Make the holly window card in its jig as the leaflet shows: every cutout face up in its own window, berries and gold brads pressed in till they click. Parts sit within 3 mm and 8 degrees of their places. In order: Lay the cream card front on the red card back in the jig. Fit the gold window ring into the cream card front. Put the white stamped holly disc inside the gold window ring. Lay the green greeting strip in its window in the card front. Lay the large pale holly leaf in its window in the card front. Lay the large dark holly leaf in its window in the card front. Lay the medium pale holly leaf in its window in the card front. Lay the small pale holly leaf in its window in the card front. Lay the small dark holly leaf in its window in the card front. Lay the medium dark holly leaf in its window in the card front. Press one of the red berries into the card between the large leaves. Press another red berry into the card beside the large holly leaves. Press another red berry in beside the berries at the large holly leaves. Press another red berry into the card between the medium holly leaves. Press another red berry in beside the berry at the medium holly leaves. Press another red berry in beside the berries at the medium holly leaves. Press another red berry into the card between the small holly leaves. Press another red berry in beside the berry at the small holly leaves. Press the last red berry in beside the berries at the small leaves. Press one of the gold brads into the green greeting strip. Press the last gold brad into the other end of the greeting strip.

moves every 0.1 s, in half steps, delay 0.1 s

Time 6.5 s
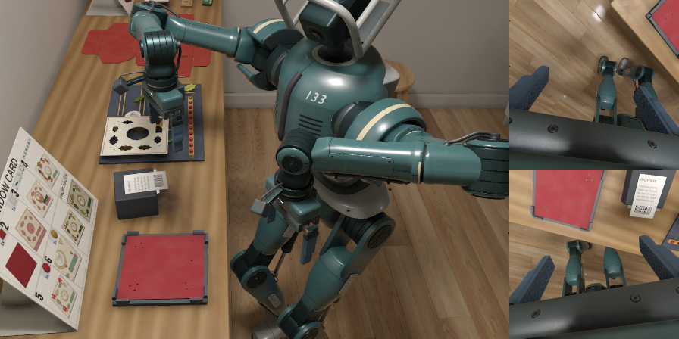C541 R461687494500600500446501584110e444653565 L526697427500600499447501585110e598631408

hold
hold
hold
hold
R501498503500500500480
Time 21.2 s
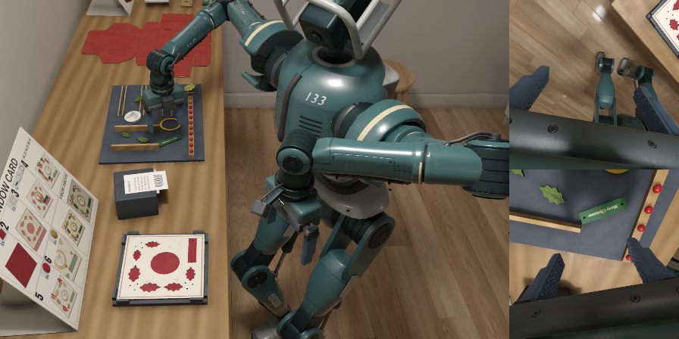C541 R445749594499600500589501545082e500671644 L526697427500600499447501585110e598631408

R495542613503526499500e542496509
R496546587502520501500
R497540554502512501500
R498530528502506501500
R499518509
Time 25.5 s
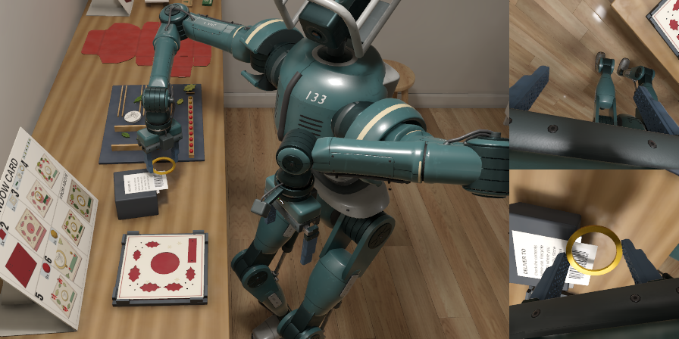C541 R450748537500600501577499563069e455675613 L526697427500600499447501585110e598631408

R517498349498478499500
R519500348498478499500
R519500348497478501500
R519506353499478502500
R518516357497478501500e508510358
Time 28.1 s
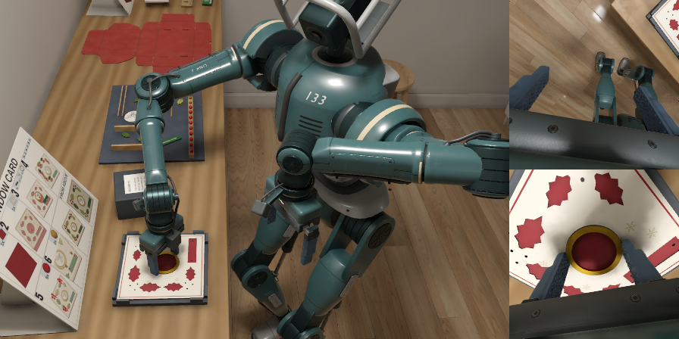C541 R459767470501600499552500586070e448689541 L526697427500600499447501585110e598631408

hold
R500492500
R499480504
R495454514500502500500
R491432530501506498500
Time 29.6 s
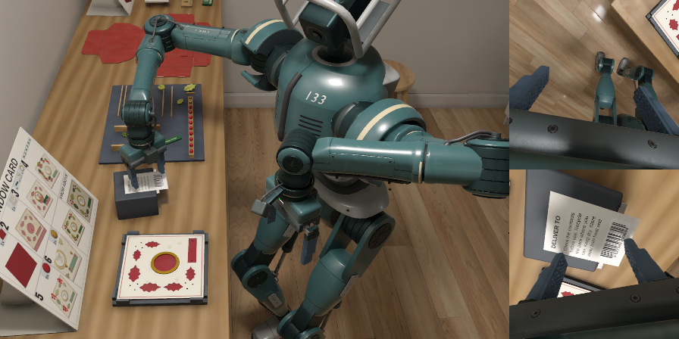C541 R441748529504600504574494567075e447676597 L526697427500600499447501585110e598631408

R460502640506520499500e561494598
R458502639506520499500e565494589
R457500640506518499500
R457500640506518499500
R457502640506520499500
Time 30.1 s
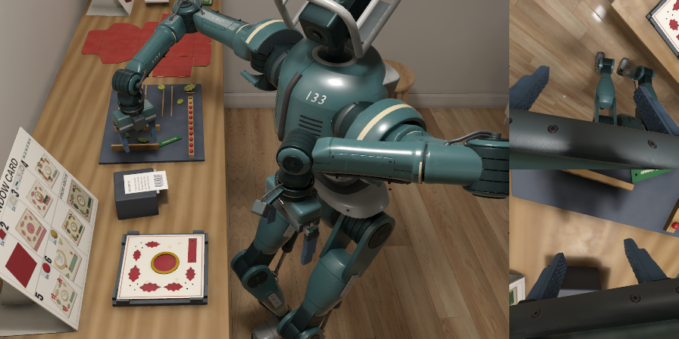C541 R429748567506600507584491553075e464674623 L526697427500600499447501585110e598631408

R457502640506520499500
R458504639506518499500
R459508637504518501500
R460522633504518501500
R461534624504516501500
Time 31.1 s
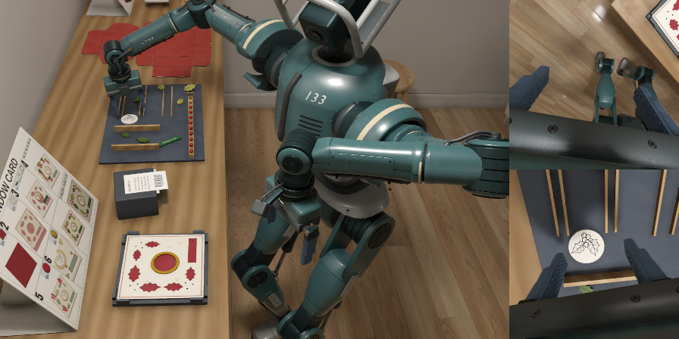C541 R412760625510599512595487528075e474674632 L526697427500600499447501585110e598631408

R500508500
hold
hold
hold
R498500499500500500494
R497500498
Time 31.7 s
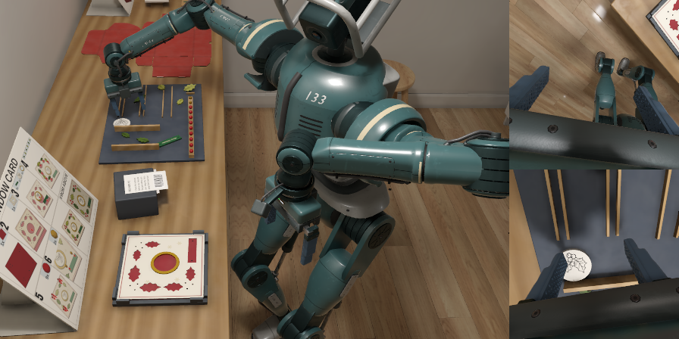C541 R412761625510599512595487528075e473674631 L526697427500600499447501585110e598631408

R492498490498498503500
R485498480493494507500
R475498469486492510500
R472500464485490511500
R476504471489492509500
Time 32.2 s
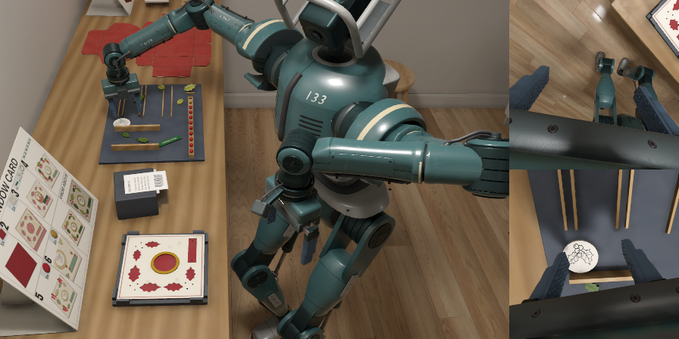C541 R409761621505600507595493532069e473675631 L526697427500600499447501585110e598631408

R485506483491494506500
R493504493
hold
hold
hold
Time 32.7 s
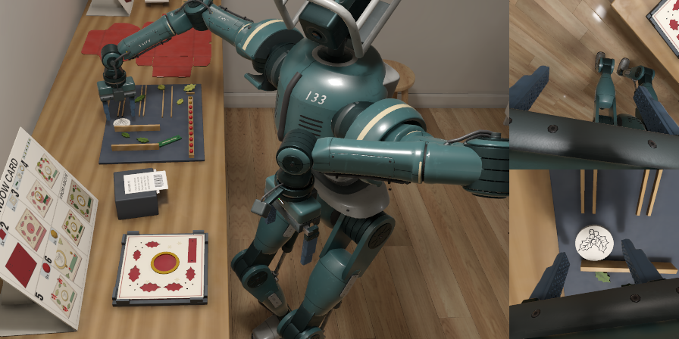C541 R405762616500600500593500536069e472675630 L526697427500600499447501585110e598631408

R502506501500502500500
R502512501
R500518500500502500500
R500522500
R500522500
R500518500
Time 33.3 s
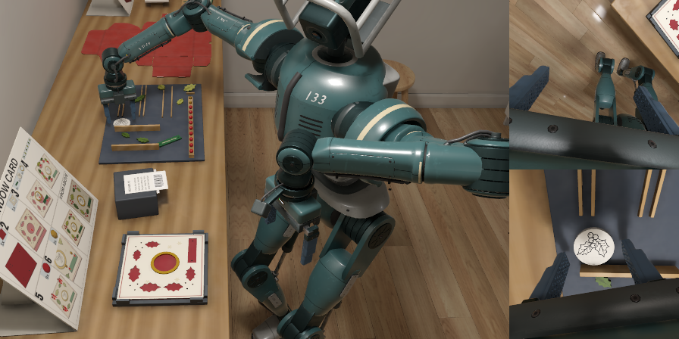C541 R405766617500600500594500535069e471676629 L526697427500600499447501585110e598631408

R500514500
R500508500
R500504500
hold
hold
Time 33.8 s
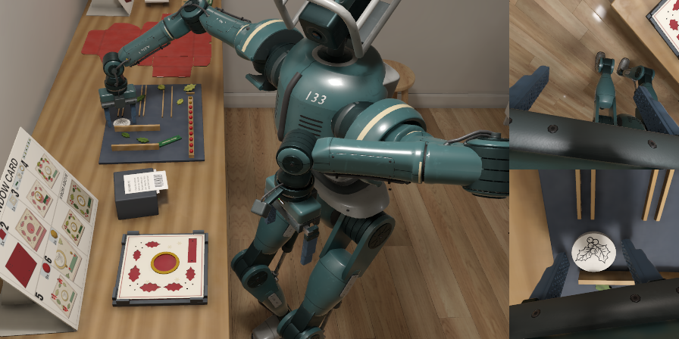C541 R405769617500600500594500535069e470676628 L526697427500600499447501585110e598631408

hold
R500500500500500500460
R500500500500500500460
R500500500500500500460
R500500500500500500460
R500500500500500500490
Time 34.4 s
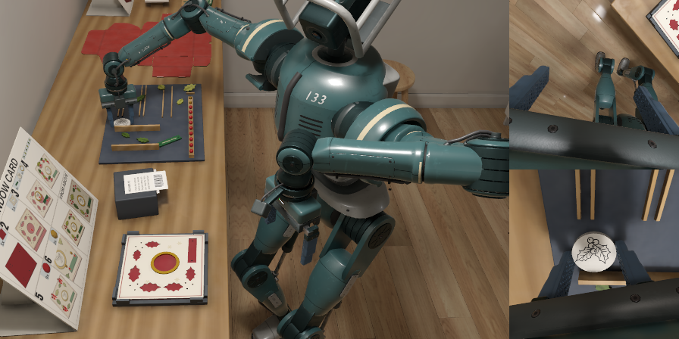C541 R405769617500600500594500535053e470676628 L526697427500600499447501585110e598631408

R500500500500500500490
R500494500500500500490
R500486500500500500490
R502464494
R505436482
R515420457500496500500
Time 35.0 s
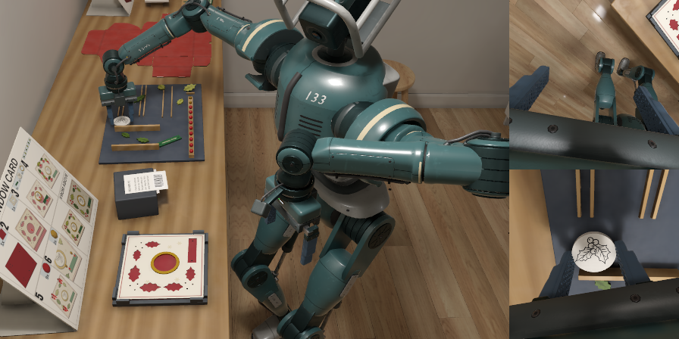C541 R405765616500600500594500535053e471675629 L526697427500600499447501585110e598631408

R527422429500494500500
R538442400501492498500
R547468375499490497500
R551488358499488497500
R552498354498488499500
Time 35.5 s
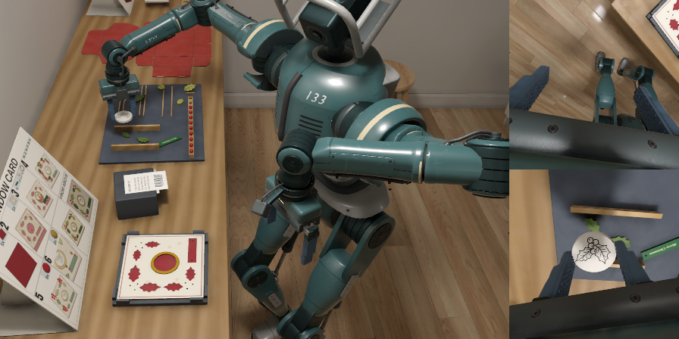C541 R413748595500600501592500540053e475673632 L526697427500600499447501585110e598631408

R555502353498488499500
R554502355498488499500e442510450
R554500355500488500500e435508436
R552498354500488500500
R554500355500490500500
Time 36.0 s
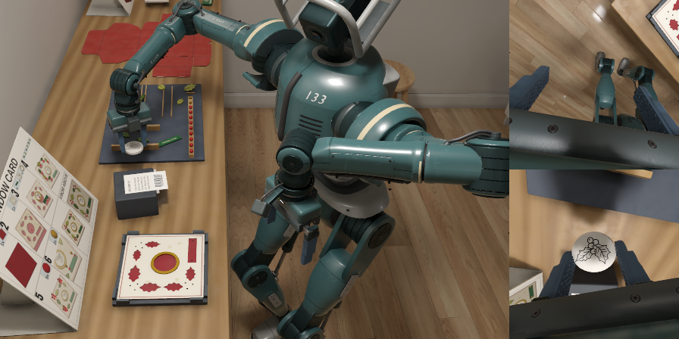C541 R427748556500600500587500550053e462675621 L526697427500600499447501585110e598631408

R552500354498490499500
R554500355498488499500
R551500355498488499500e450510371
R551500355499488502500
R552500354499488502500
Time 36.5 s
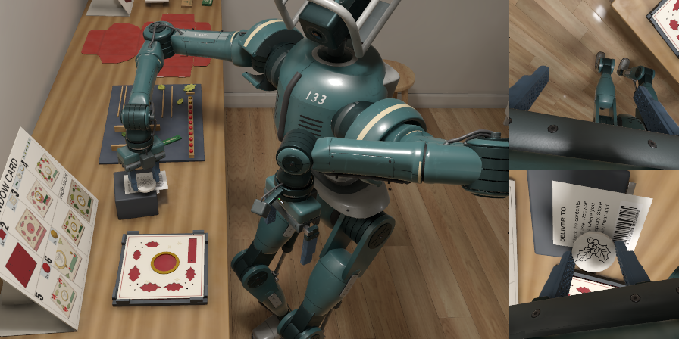C541 R442748517501600500581499559053e445680591 L526697427500600499447501585110e598631408

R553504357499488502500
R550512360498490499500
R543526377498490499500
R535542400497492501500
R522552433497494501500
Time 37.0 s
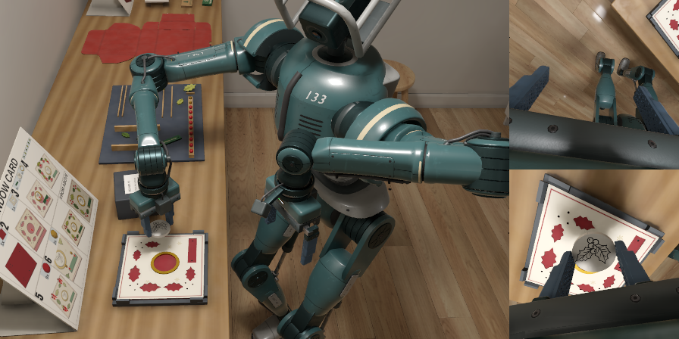C541 R456751479501600500575499567053e444685553 L526697427500600499447501585110e598631408

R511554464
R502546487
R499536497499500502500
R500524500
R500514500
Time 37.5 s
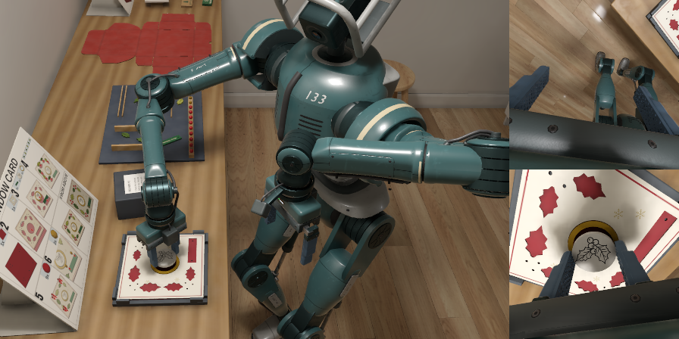C541 R459763470501600499573500569053e448691543 L526697427500600499447501585110e598631408

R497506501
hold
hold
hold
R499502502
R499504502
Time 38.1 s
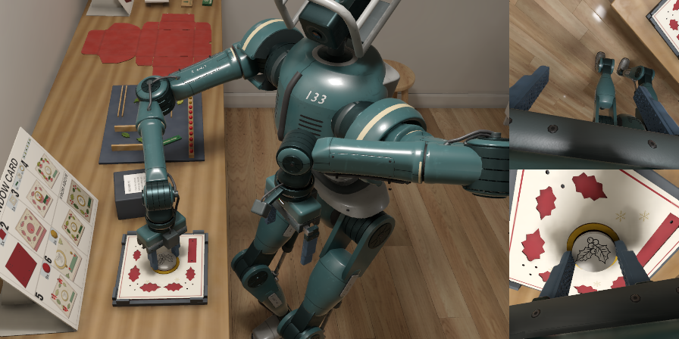C541 R459765470501600499573500569053e448692543 L526697427500600499447501585110e598631408

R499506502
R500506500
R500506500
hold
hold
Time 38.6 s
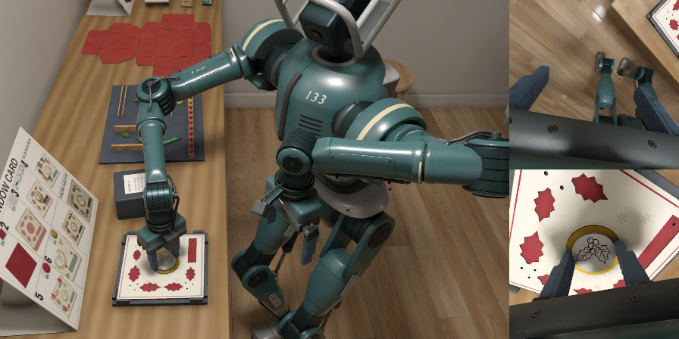C541 R459767470501600499573500569053e449693543 L526697427500600499447501585110e598631408

hold
R500500500500500500515
R500500500500500500506
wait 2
R500496500
R500488500
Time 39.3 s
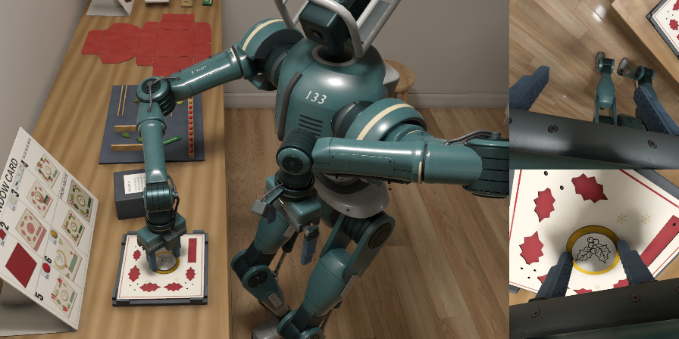C541 R459767470501600499573500569059e449693543 L526697427500600499447501585110e598631408

R496468509500504500500
R491440523500508500500
R483426546500516500500
R472428576501528498500
R465448604501540498500e476466605
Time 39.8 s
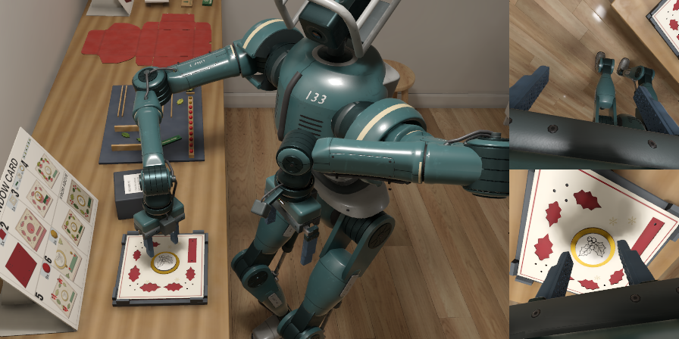C541 R456754477500600499579501562059e444685554 L526697427500600499447501585110e598631408

R460472628501548498500e485472628
R462492639501552498500
R468500645501554498500
R475502646503554499500
R481502647503556499500
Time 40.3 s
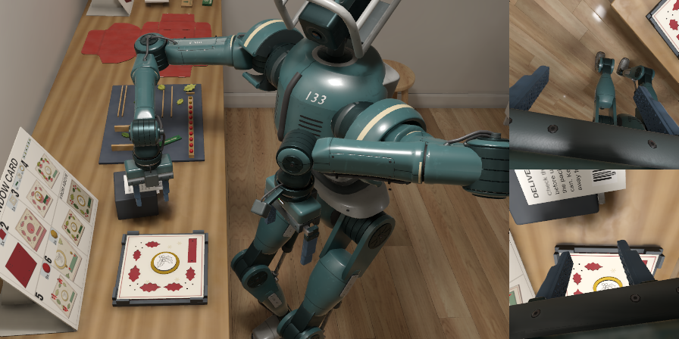C541 R447748508500600499597500526059e443681583 L526697427500600499447501585110e598631408

R487502646501556498500
R494502646501554498500
R501504644503552499500
R507502645503554499500
R514502646501554498500
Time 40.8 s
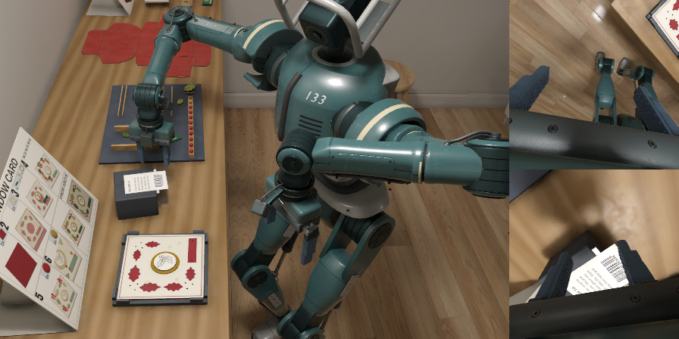C541 R444748547500600499597500476059e460677619 L526697427500600499447501585110e598631408

R521506646500554500500
R526516642502554501500
R530530637503550499500e615472555
R529542617501542498500
R524546589500534500500
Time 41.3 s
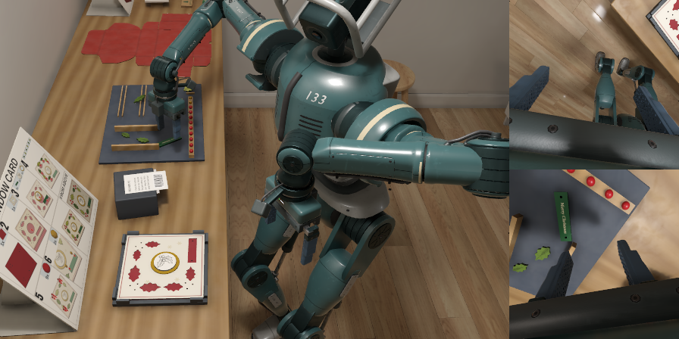C541 R449752586500600500574500433059e492668641 L526697427500600499447501585110e598631408

R519542561502522501500
R511534534502512501500
R503522514
R501512503
hold
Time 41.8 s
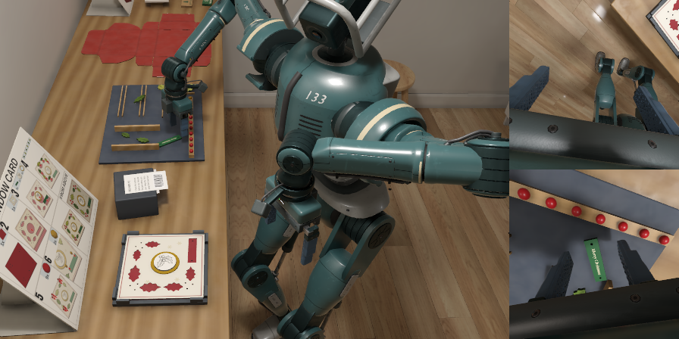C541 R453761600500600501560501420059e500666643 L526697427500600499447501585110e598631408

hold
R500500500
hold
hold
R500500500500500500475
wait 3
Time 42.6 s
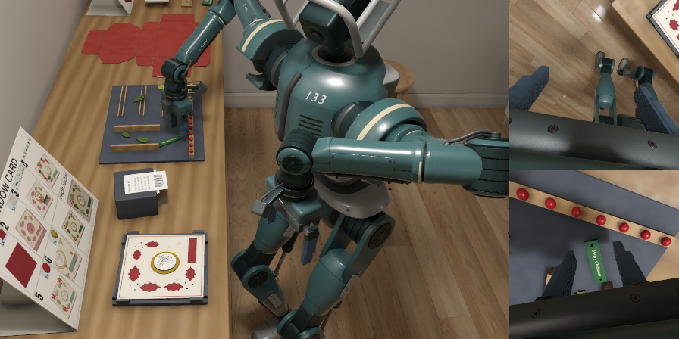C541 R453762600500600501560501420043e499666643 L526697427500600499447501585110e598631408

hold
hold
R497500498
R492498494
R479498488
R466498482
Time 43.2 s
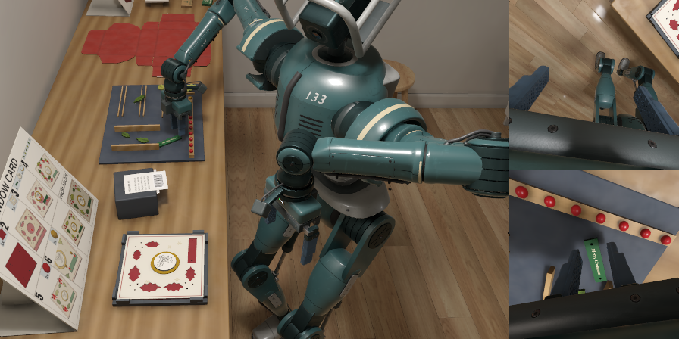C541 R453762600500600501560501420034e499666643 L526697427500600499447501585110e598631408

R468500480498502499500
R477500487
R488500492500500500500
hold
hold
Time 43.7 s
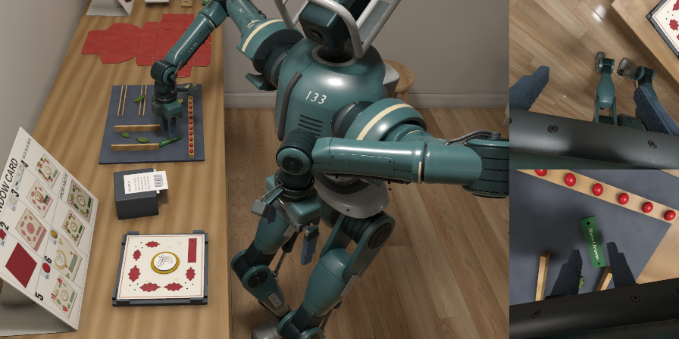C541 R446762596501600500560500420034e492668641 L526697427500600499447501585110e598631408

hold
R501506503
R499512502
R500518500
R502522501
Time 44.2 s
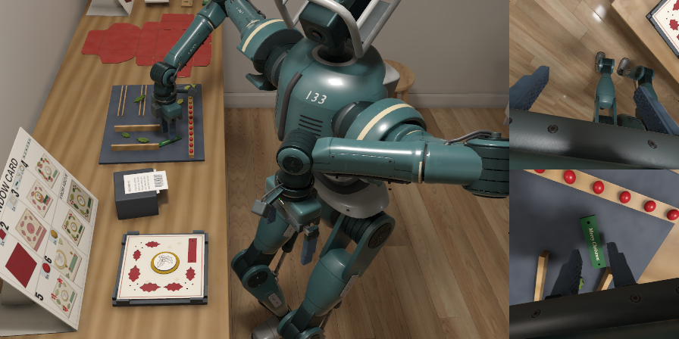C541 R446763596500600500560500420034e491668641 L526697427500600499447501585110e598631408

R502524501
R500520500
R498514499
R500508500
R500504500
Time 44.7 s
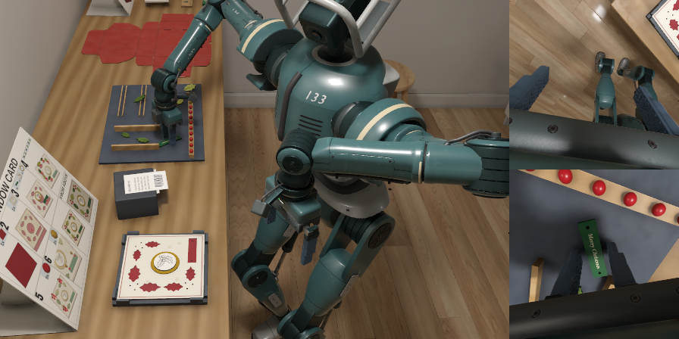C541 R446768596500600500560500420034e488669640 L526697427500600499447501585110e598631408

hold
hold
R500500500500500500466
hold
hold
hold
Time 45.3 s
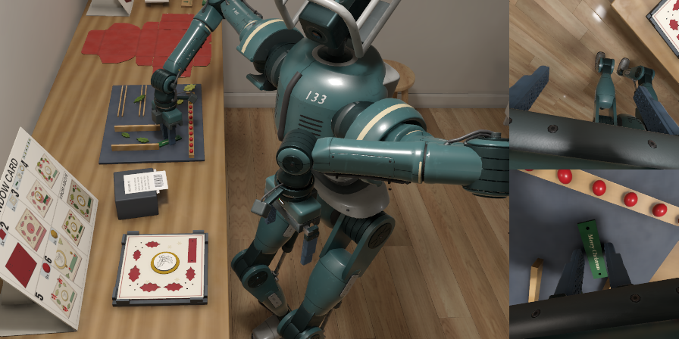C541 R446769596500600500560500420023e488669640 L526697427500600499447501585110e598631408

hold
hold
hold
R500492500
R500480500
R500452493500494500500
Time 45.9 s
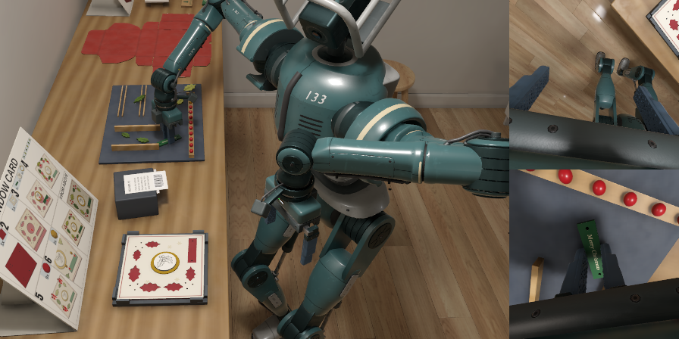C541 R446768596500600500560500420019e488669640 L526697427500600499447501585110e598631408

R500428483500484500500e529500510
R501422467500468500500
R501428450498450499500
R500450430498432499500
R499476417500418500500
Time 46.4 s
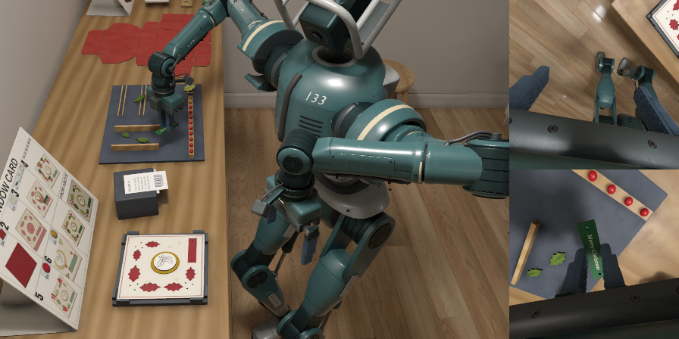C541 R446750587500600500580500441019e493669641 L526697427500600499447501585110e598631408

R502494409500412500500
R505498409500410500500
R507500408500408500500
R509500409497408501500
R512500409497408501500e428516443
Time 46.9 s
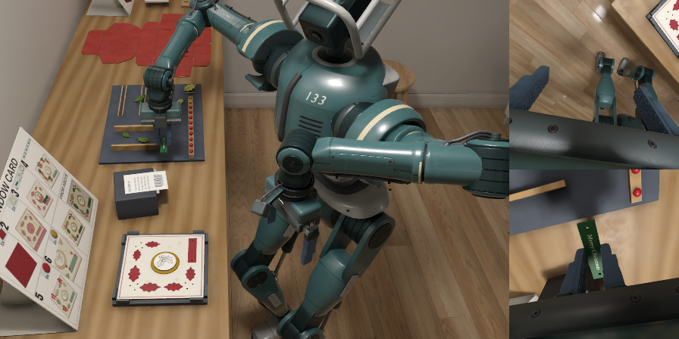C541 R447748563500600500598500519019e475673632 L526697427500600499447501585110e598631408

R514500410497408501500e432514436
R514498410499408502500
R517500412500410500500
R520500412500410500500
R521500413498408499500
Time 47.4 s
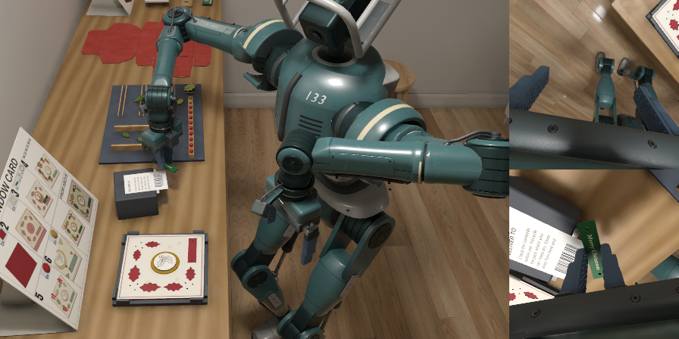C541 R452748539500600500550500586019e457678615 L526697427500600499447501585110e598631408

R524500412497408501500e454506415
R526498413497408501500
R527500414499410502500
R530500414499410502500
R532500415499408502500
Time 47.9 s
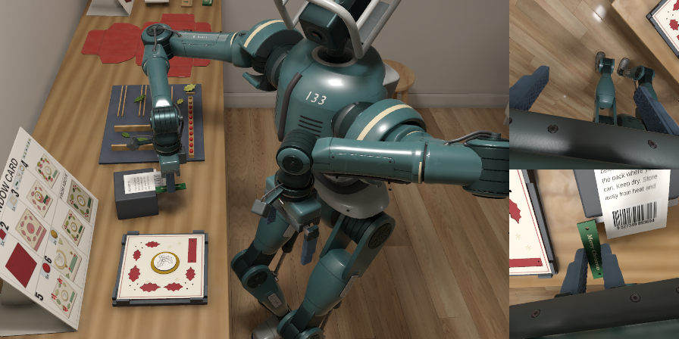C541 R460748513501600499461501592019e444681587 L526697427500600499447501585110e598631408

R535500415499408502500
R536500416499410502500
R538502417497410501500
R539510422497414501500e504496410
R537524428499420502500e508502418
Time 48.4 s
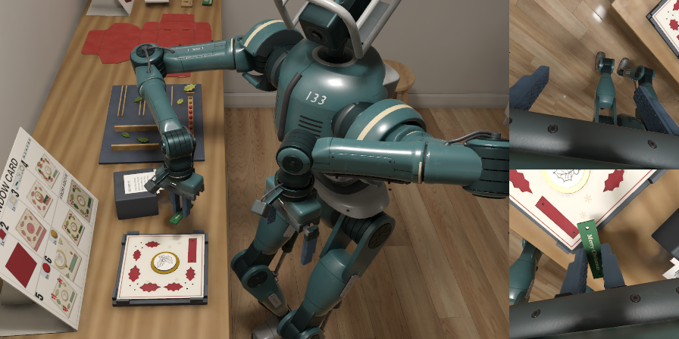C541 R469749493501600498408501540019e442682566 L526697427500600499447501585110e598631408

R530538443499434502500
R524550458500452500500
R514552476500472500500
R507548490500488500500
R499538497499496502500
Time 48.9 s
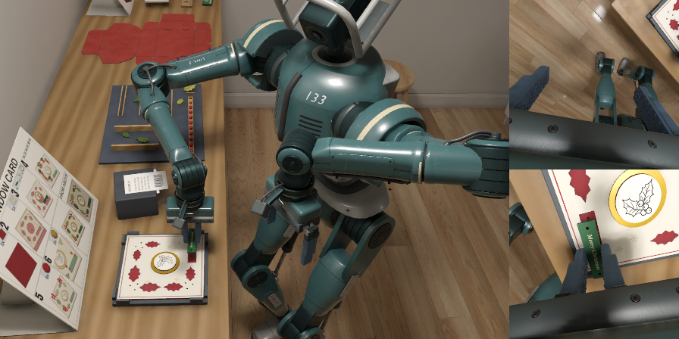C541 R475761481501600498400501494019e445687549 L526697427500600499447501585110e598631408

R500526500
R500516500
R500508500
hold
hold
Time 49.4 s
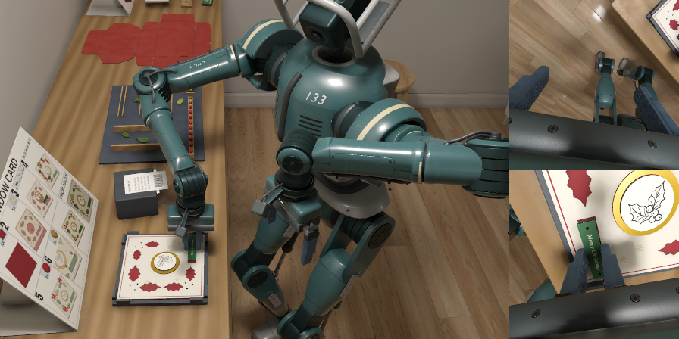C541 R475765481500600498400500494019e446689548 L526697427500600499447501585110e598631408

hold
R498502499
hold
R499504497
R501506498
R500506500
R500504500
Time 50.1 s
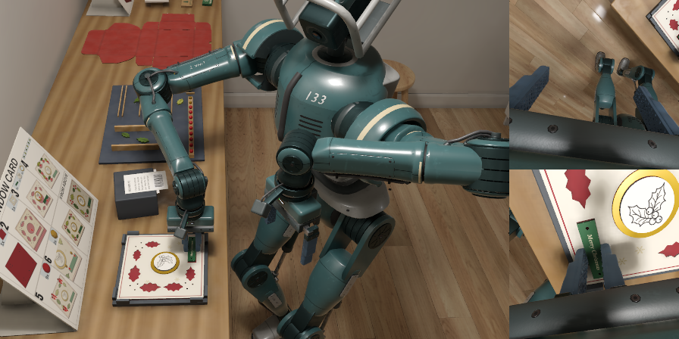C541 R475766480500600498400500494019e446690548 L526697427500600499447501585110e598631408

hold
hold
hold
R500500500500500500516
hold
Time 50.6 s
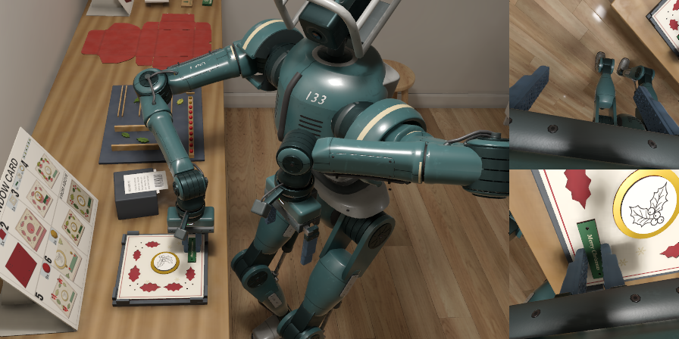C541 R475767480500600498400500494020e446690548 L526697427500600499447501585110e598631408

hold
hold
R500496500
R499488502
R496468509501506498500
